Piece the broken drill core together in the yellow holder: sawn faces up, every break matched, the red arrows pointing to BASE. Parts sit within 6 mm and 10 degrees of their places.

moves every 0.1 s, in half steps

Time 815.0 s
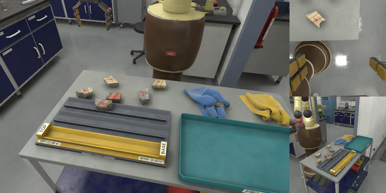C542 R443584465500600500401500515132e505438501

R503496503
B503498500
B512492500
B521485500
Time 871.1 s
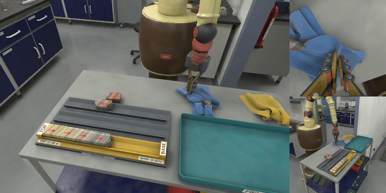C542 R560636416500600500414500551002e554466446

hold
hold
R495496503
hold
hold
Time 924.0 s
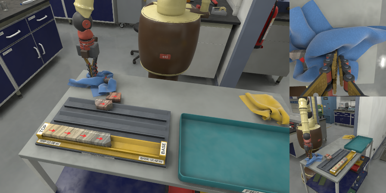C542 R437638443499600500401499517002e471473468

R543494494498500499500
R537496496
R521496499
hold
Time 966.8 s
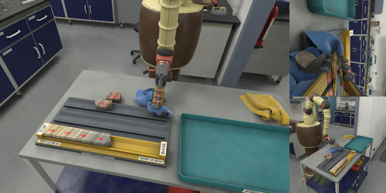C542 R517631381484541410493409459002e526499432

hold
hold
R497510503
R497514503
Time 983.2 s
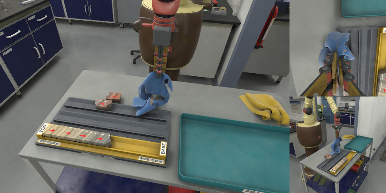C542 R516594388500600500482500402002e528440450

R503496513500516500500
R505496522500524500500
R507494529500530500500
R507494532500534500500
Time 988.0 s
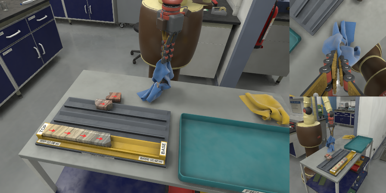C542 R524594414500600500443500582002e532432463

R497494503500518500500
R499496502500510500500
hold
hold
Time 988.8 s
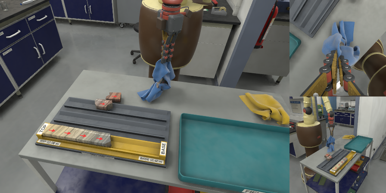C542 R524594414500600500448500586002e532432463

R500496503500508500500
R500496503500516500500
R500496503500524500500
R497496503500532500500
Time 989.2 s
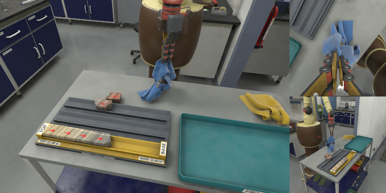C542 R525594414500600500460500592002e532432463

R496496502500536500500
R497496500500538500500
R499496502500540500500
R500496503500540500500
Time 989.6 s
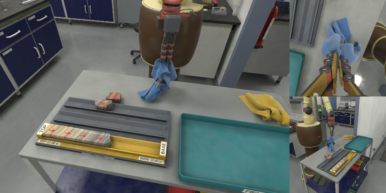C542 R524594414500600501487499599002e532432463

R499496504498538499500
R497496503498538499500
R497496503500538500500
R499496502500538500500
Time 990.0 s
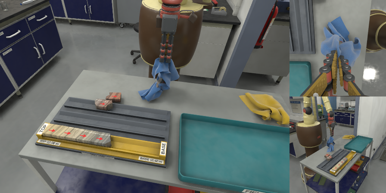C542 R524594414500600500515500599002e532432463

R499496502500538500500
R500496503500540500500
R500496503500540500500
R499496502500538500500
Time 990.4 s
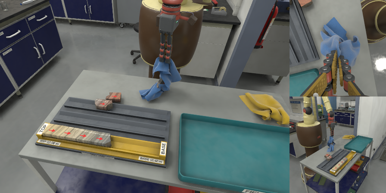C542 R525594414500600500542500591002e532432463

R497496503500536500500
R497496503500534500500
R497496503499526502500
R497494500500518500500
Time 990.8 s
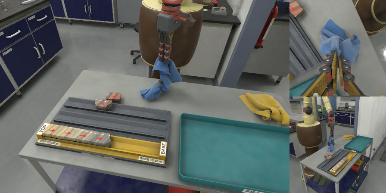C542 R524594414500600500561500580002e532432463

R499494502500510500500
hold
hold
hold
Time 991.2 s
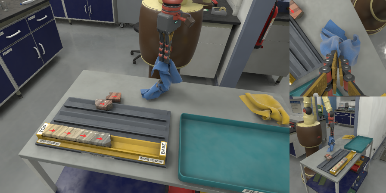C542 R524593414500600500563500578002e532432463

hold
hold
hold
hold
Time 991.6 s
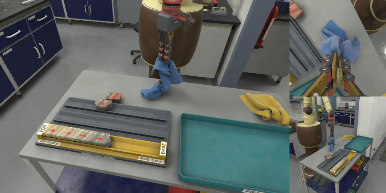C542 R524593414500600500563500578002e532432463

R497498503500486500500
R499498502500472500500
R500500503500454500500
R502500501500440500500
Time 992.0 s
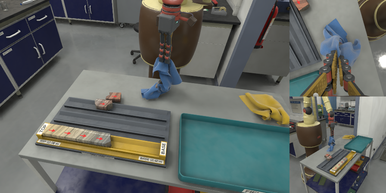C542 R524594414499600500542500591002e532432463

R500502503500430500500
R499502502498426499500
R499504502498426499500
R499502502500426500500
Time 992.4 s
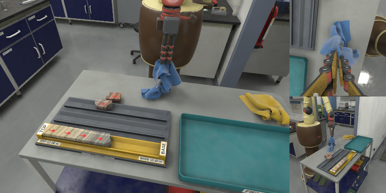C542 R525595414500600500490500600002e532433462

R499502502500426500500
R499502502500426500500
R499502502500426500500
R500500500500426500500
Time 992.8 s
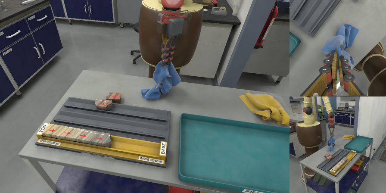C542 R525597414500600500440500580002e532434461

R500500500500426500500
R500502500500426500500
R499502502500426500500
R499502502500426500500
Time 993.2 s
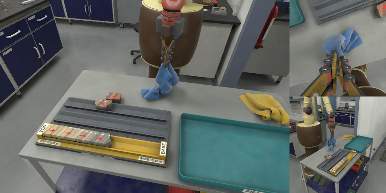C542 R525598413500600500408500538002e532435460

R500500500500426500500
R500500500500426500500
R499502502500426500500
R500502503500426500500
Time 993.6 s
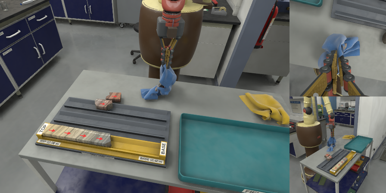C542 R525599413500600500401500485002e532435459

R502504501500426500500
R504508501500428500500
R513518503500440500500
R522526502500452500500
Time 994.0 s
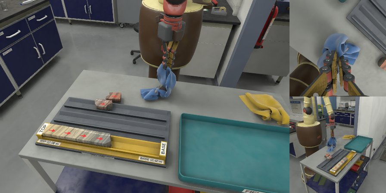C542 R527602413500600500419500442002e532437457

R526532503498460499500
R527532504498464499500
R529530506498472499500
R532528505500480500500
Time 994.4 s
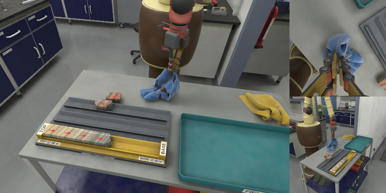C542 R533609413500600500433500426002e535442452

R533526507500488500500
R536524506
R536522506
R536522506
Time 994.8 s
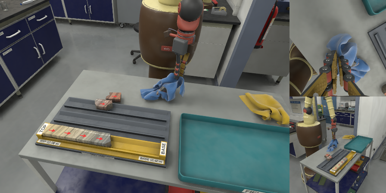C542 R541615414499600500437500422002e541446448

R533522507
R529524506
R526526506
R523526506
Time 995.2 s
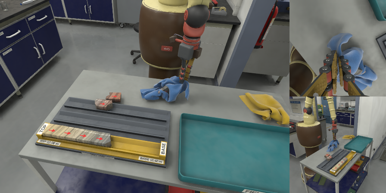C542 R547621415499600500437500422002e545451444

R522524505
R517520504
R510510503
hold
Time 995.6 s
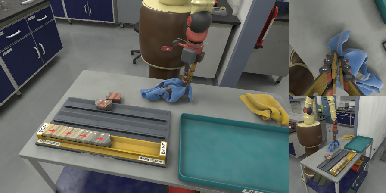C542 R551625415500600500437500422002e548455442

Re497500485
hold
hold
hold
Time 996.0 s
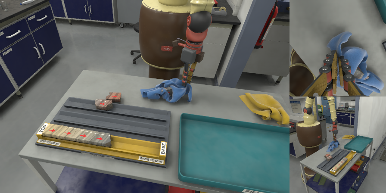C542 R551625415500600500437500422002e548454441

hold
hold
hold
R499496502500500500540
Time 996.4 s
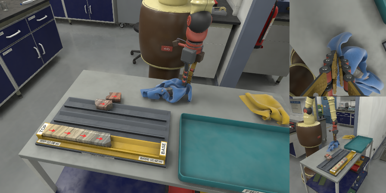C542 R551625415500600500437500422002e548454441

R499496502500500500540
R499498502498500499540
R497498503498500499540
R497496503500500500540
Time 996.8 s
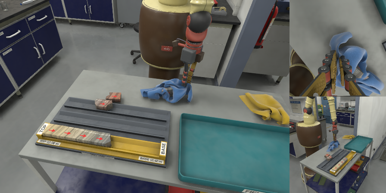C542 R551625415500600500437500422008e548454441

R499496502500500500539
hold
hold
hold
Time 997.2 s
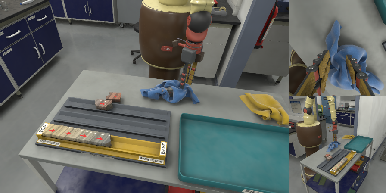C542 R551625415500600500437500422042e548454441

hold
hold
hold
R497480503500500500530
R496464502
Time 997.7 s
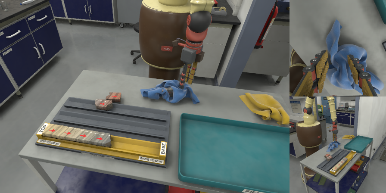C542 R551624415500600500437500422048e548453442

R497450500500498500500
R495450503500492500500
R480458502500474500500
R465470502500456500500
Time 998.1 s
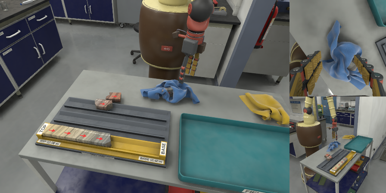C542 R550616415500600499441499419075e546446448

R456482500500446500500
R456488497500444500500
R466494501502456501500
R477494502502470501500
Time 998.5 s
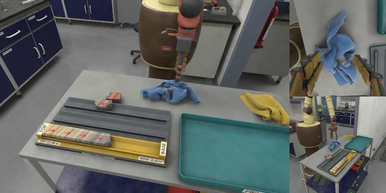C542 R541612415501600500478500403075e540444449

R489496504500484500500
hold
hold
hold
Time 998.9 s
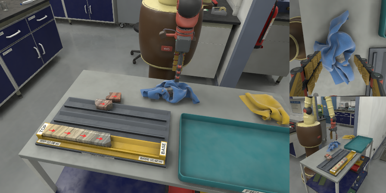C542 R540612415501600500485500401075e540444449

R503502503500514500475
R510508503500530500500
R522514502500550500500
R530518501500566500500
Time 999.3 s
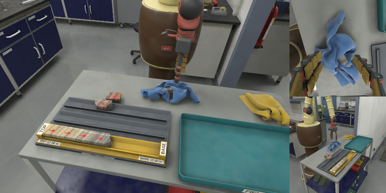C542 R542614415500600500465500406075e541446448

R534524499500578500500
R534528499500584500500
R531528500500586500500
R531528500498584499500
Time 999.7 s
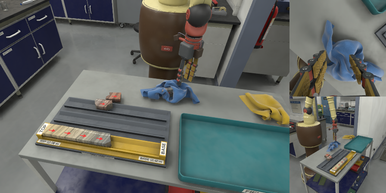C542 R550620414499600500418500442050e547451443

R527528502498576499500
R522530502498562499500
R512534502500536500500
R504540501500514500500
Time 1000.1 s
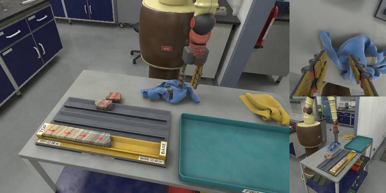C542 R554628414499600500402499482050e551457439

R500542500
R497542503
R497540503
R497534503498500499460
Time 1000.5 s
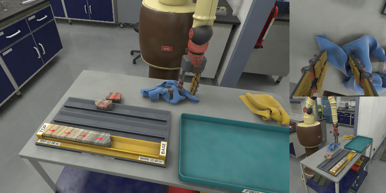C542 R555637414499600500401500484050e552465434

R496520502498500499490
R492508501498500499490
R486502501500500500490
R483500502500500500490
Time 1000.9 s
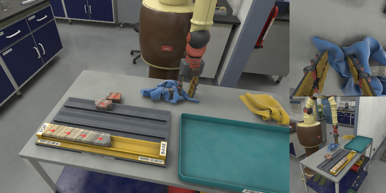C542 R553640414500600500401500484041e551468432

R482500500500500500490
R483500502500500500490
R483498502500500500490
R485498503500500500490
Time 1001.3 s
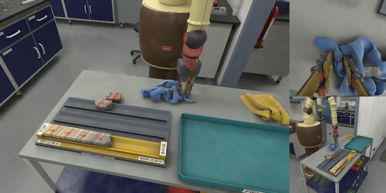C542 R550640413500600500401500484024e548468432

R490498502500500500490
R495498503500500500490
R497498503500500500493
R497498503500500500494
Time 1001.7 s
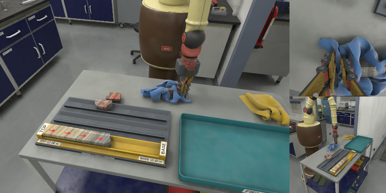C542 R549640413500600500401500484009e547468432

R499498502500500500495
hold
hold
hold
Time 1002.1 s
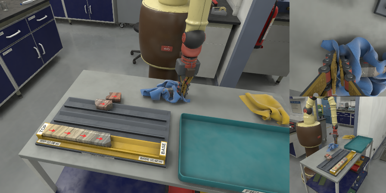C542 R549640413500600500401500484005e547468432

R497482503
R496464502
R494450501
R493446499
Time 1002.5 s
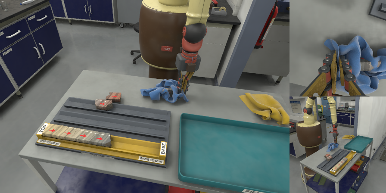C542 R548633413500600499401499484004e547463435

R490446502
R487446503
R482448500
R476450498
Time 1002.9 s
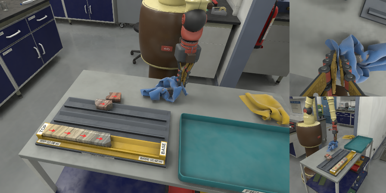C542 R545622413500600499401500484004e544453441

R470454499
R467456499
R468456497
R471452497
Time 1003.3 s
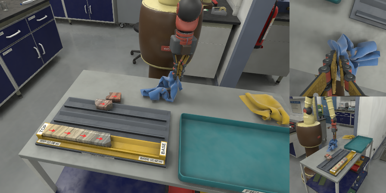C542 R539614412500600499401500484004e540446447

R480444499
R486438501
R493432502
R496432502
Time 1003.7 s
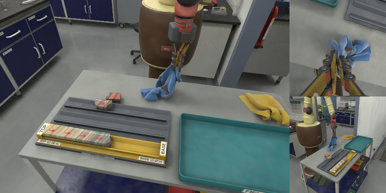C542 R537601412500600499401499484004e538438455

R499442502
R498456499
R500474500
hold
